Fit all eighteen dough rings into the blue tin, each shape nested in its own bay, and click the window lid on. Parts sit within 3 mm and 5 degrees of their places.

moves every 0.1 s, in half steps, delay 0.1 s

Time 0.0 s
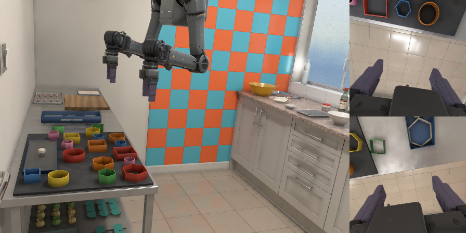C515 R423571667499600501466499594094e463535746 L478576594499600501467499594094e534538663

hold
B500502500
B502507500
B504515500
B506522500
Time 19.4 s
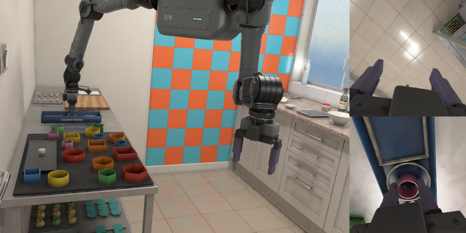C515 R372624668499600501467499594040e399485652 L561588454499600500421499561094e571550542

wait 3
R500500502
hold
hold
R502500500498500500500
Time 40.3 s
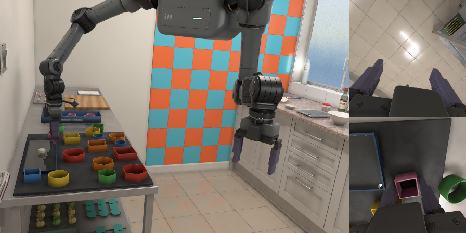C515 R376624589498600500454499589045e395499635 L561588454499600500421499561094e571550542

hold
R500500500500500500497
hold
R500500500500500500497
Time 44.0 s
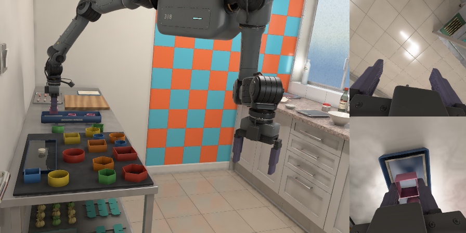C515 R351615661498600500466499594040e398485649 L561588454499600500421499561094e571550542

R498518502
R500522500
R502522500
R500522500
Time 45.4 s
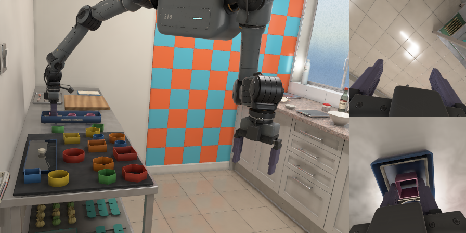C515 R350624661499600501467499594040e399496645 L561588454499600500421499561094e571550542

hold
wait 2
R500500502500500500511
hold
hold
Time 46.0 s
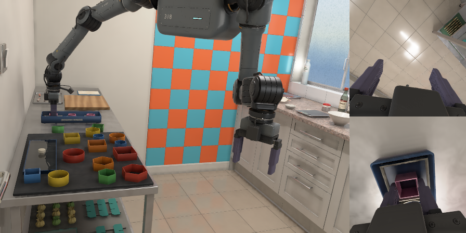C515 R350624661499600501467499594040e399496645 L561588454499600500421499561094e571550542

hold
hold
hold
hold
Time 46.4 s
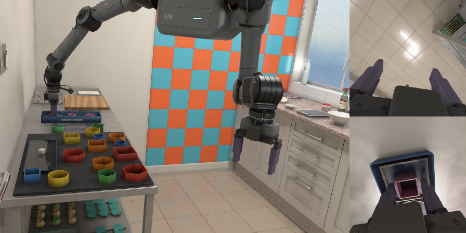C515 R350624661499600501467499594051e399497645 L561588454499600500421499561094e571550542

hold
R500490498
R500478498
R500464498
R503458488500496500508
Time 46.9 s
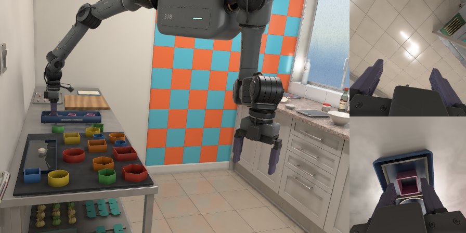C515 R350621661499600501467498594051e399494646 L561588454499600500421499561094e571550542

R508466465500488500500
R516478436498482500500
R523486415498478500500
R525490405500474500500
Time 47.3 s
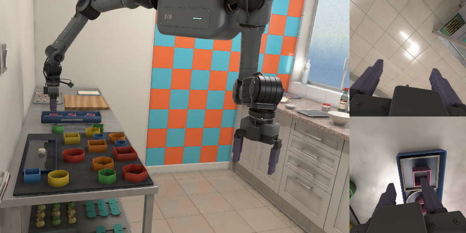C515 R353614650498600500457499590056e397483649 L561588454499600500421499561094e571550542

R524492401500474500500
R524494399500474498500
R526494399500472498500
R526496399500472500500
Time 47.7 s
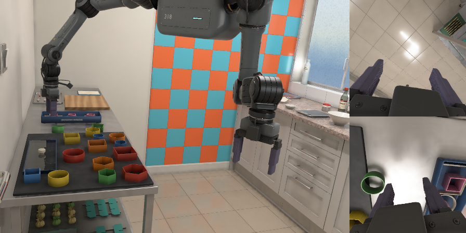C515 R358612628498600501440499580059e396481648 L561588454499600500421499561094e571550542

R524498401500474500500
R524496401500474500500e489520475
R526496399500474500500
R526494401500472500500
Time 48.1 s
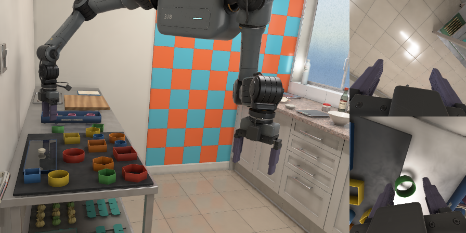C515 R364611606498600500424498565059e395484644 L561588454499600500421499561094e571550542

R526496401500472498500
R524498401500474498500
R523498403500474500500
R521498402500474500500
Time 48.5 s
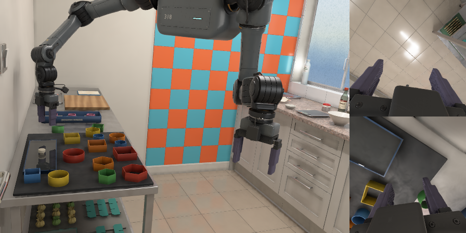C515 R370611584499600500412499548059e393492636 L561588454499600500421499561094e571550542

R522500400500474500500
R524502399500472500500
R526502399500472500500
R526500401500474500500e494526423
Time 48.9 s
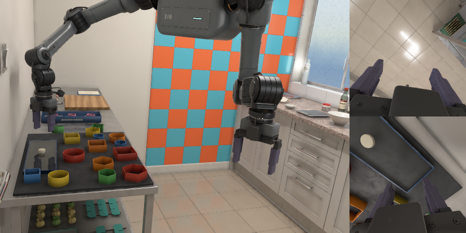C515 R375611561499600500404499528059e391500623 L561588454499600500421499561094e571550542

R524500401500474500500
R522502400500472500500
R526504401500472500500
R526504399500474500500
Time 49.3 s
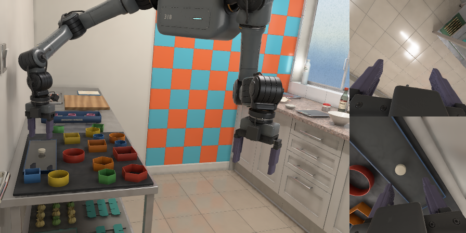C515 R381611539499600499400499508059e391506606 L561588454499600500421499561094e571550542

R526504399500474500500
R526504399500474500500
R526506401500474500500
R526506401500474500500
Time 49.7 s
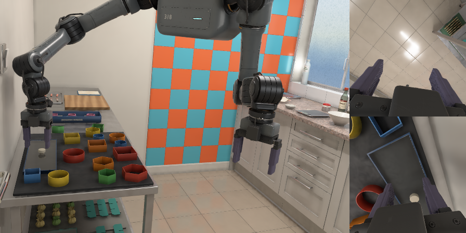C515 R387612517499600499401499487059e395510585 L561588454499600500421499561094e572550542

R524508407500474502500
R495498497500500500500
hold
hold
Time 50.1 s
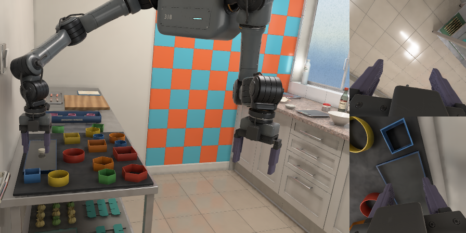C515 R389613510500600500402500481059e399510575 L562588454499600500421499561094e571550542

L497498497
hold
hold
R500498498498500502500
R507496497498498502500
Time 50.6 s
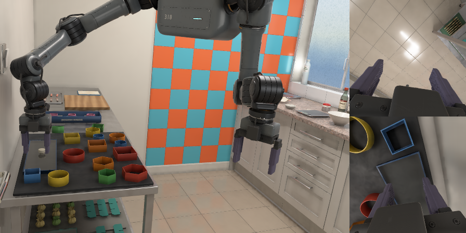C515 R389613510500600500402500481059e399511574 L561588454499600500421499561094e571550541

R518498502500494500500
R528500504500492500500
R532498503500490500500
R534498503500490500500
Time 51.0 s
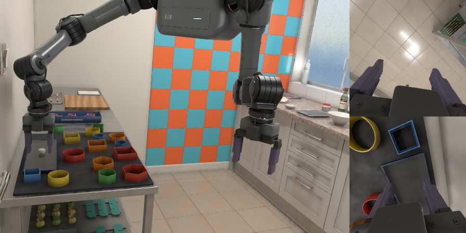C515 R392612510500600499403499477059e399511576 L561587453499600500421499561094e571550541

R533498501500490502500
R530500503500490502500
R524500503500492500500
R518500502
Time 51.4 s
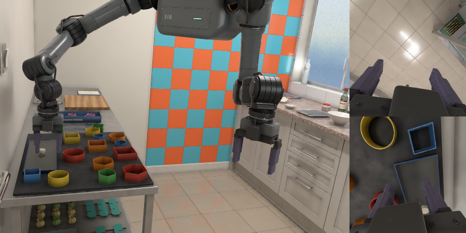C515 R400612510498600498405498469059e398512578 L561588454499600500421499561094e571550541

R510498500500498500500
hold
hold
hold
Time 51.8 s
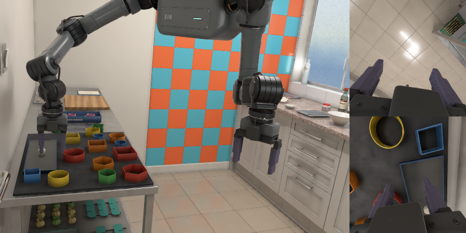C515 R402612511499600498406498467059e399512578 L561588454499600500421499561094e571550541

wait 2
Re512524511
Re524542520
Re531546519
Re533544516
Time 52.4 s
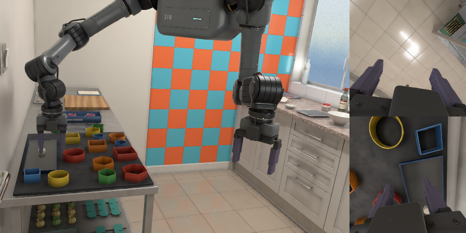C515 R402612511499600498406498467059e401517580 L561588454499600500421499561094e571550541

Re534542514
Re537540510
Re539540509
Re542540505
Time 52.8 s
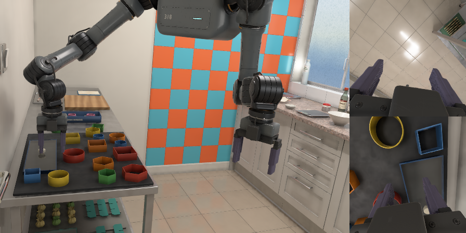C515 R402612511499600498406498467059e409526583 L561588454499600500421499561094e571550541

Re544538504
Re547534500
Re549532499
Re552532497
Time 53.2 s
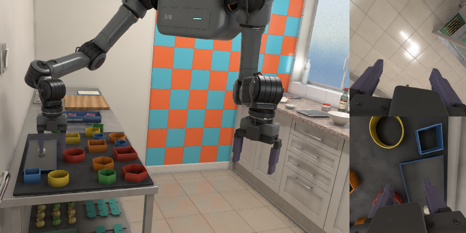C515 R402612511499600498406499467059e418534584 L561587454499600500421499561094e571550541

Re552530497
Re552528497
Re552524497
Re549522499
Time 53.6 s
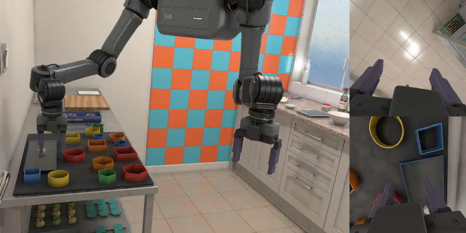C515 R402612511499600498406499467059e430541583 L561588454499600500421499561094e571550542

Re547520502
Re544518506
Re540514507
Re535512510
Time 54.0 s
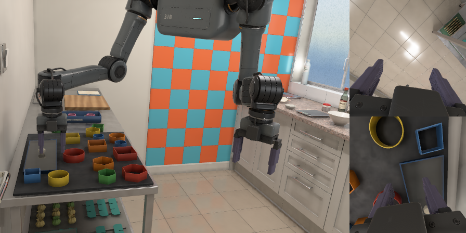C515 R402612511499600498406499467059e441545582 L561588454499600500421499561094e571550542

Re530510511
Re526510510
hold
hold
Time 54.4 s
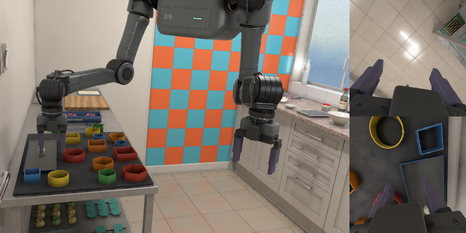C515 R402612511499600498406499467059e448547584 L561588454499600500421499561094e571550541

hold
hold
hold
R497502493
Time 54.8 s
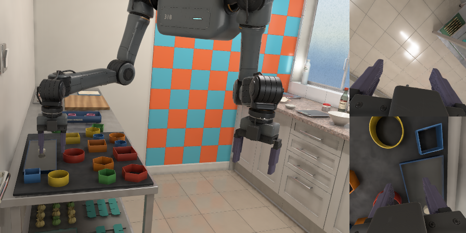C515 R402612511499600498406498467059e448548584 L561588454499600500421499561094e571550541

R495504487500498500500
R491504477
R488506471500498500500
R485506466498498500500
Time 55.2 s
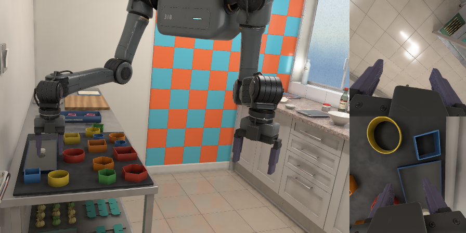C515 R401613507499600498406498466059e445547582 L561588454499600500421499561094e571550541

R485506464500496500500
R486506462
R486506462500498500500
R486508462498498500500
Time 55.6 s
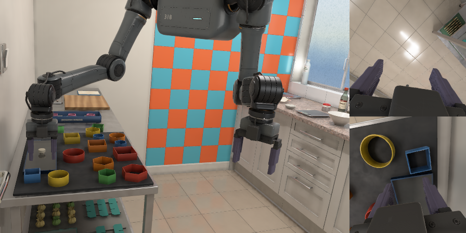C515 R397614499499600499407499464059e439543576 L561588454499600500421499561094e571550541

R485508464498496500500
R487506466
R488506471
R493506478
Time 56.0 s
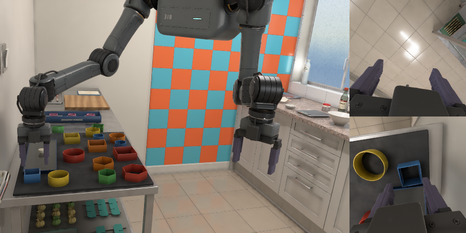C515 R394616491499600498407499462059e433537568 L561588454499600500421499561094e572550542

R496506489500498500500
R499506496
hold
hold
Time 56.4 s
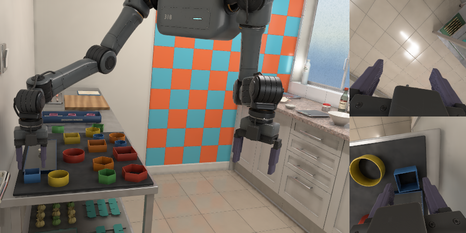C515 R394617489499600498408499462059e431534564 L561588454499600500421499561094e571550541

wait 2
R502504500
R502508500
R502512502
R500512502
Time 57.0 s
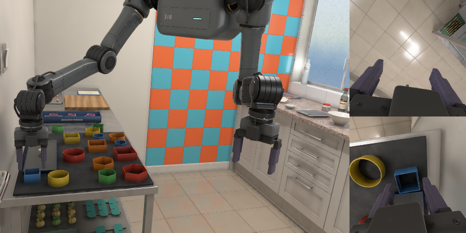C515 R394618489499600498408499462059e431534564 L561588454499600500421499561094e571550541

R500510502
R500510500
R500512500
R502512498
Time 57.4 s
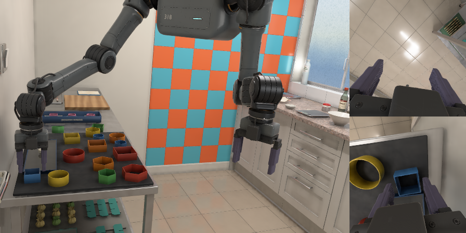C515 R394621489499600498408499461059e431533563 L561588454499600500421499561094e571550541

R500510498
R500510500
R498510500
R500508500
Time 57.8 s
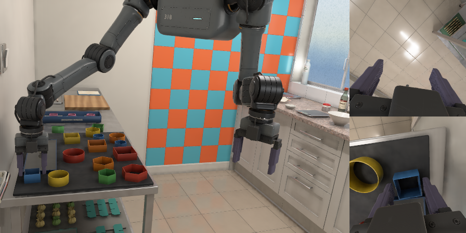C515 R394623489499600498408499462059e430533562 L561588454499600500421499561094e571550541

hold
hold
R500500500
R500500500502500500497
hold
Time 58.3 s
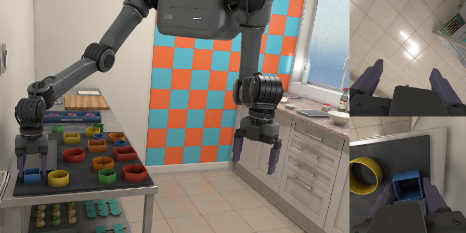C515 R394624489499600498408499462059e430532562 L561588454499600500421499561094e571550541

R500500500500500500500
R500500500500500500497
hold
R500500500500500500497
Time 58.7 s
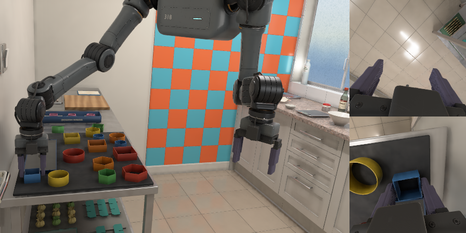C515 R394624489499600499408499461053e430532561 L561588454499600500421499561094e571550541

hold
R500500500500500500497
hold
R500500500500500500497
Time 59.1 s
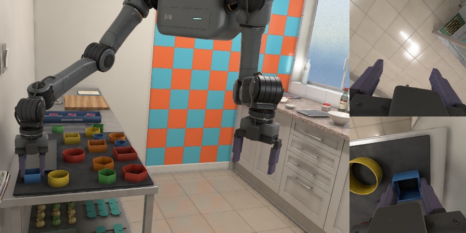C515 R394624489499600499408499461048e430532561 L561588454499600500421499561094e571550541

hold
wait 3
R500488500
R500476500
R500464498
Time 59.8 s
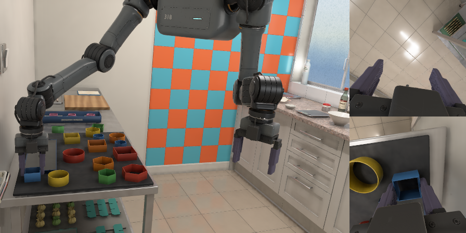C515 R394622489499600499408499462048e430532562 L561588454499600500421499561094e571550541

R500456502
R504458519
R509466543
R515476571
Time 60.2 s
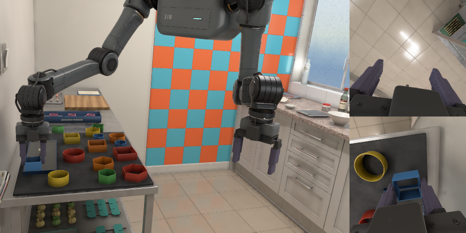C515 R394613492499600498408498461048e433536567 L561587453499600500421499561094e571550541

R515484589
R515488600
R512490603500502500500
R510494605
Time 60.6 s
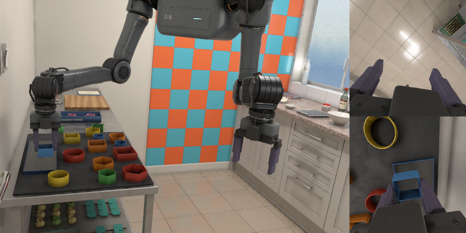C515 R397609511499600498408498462048e444546581 L561588454499600500421499561094e571550541

R508496604
R506496604
R504498603
R500500602502502498500
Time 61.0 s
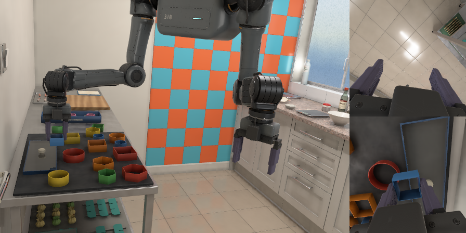C515 R399608534499600498407498462048e459551591 L561588454499600500421499561094e571550541

R496500602
R494500603
R491498605
R488498604
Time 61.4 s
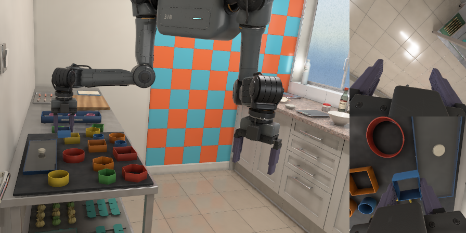C515 R398608558499600498407499463048e470551595 L561588454499600500421499561094e571550541

R484498601500502500500
R480500600
R476500599
R472500598502502500500
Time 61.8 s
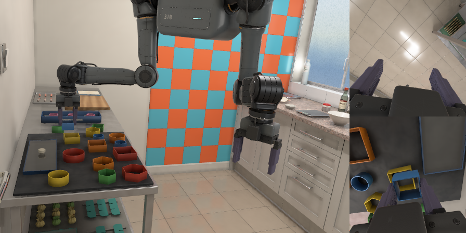C515 R394608580499600498407499464048e474551593 L561588454499600500421499561094e571550541

R471500596
R468500597
R463500596
R459500595
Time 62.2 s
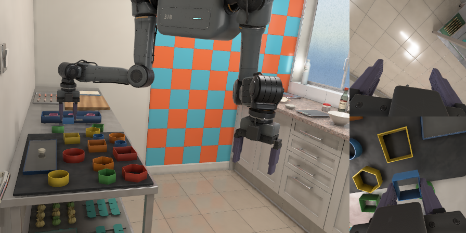C515 R387608602499600498406499465048e469551591 L561587454499600500421499561094e571550541

R459502595502502500500
R455504593
R451504592
R448504589
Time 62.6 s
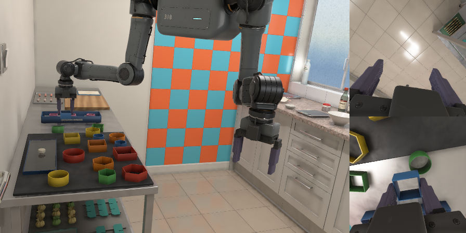C515 R377609623499600499406499465048e456551599 L561587454499600500421499561094e571550541

R446506587502502502500
R445508584
R443510584
R442512579
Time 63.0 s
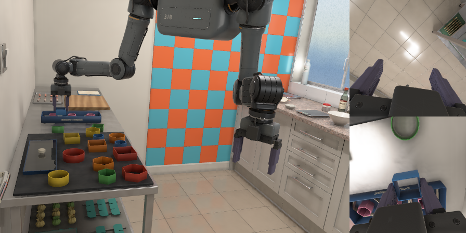C515 R365611642499600499406499466048e445548616 L561587454499600500421499561094e571550541

R443512572
R452514559
R460516544
R474518527500502500500
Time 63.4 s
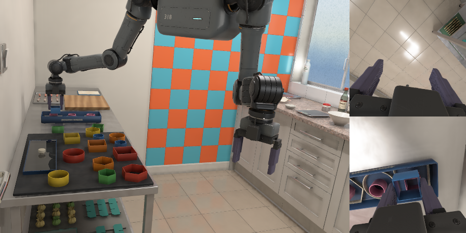C515 R353614657499600499406499466048e433538633 L561588454499600500421499561094e571550541

R486518515
R495512505
hold
hold
